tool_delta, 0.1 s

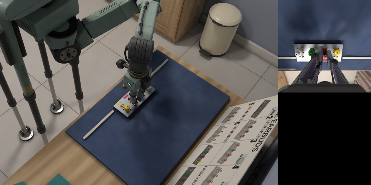R 59 941 634, 0 100 0, -63 0 -77, 10. Base. Camera 1006, 6 82 57, 100 -8 0

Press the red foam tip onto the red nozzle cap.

R500500500500500500515
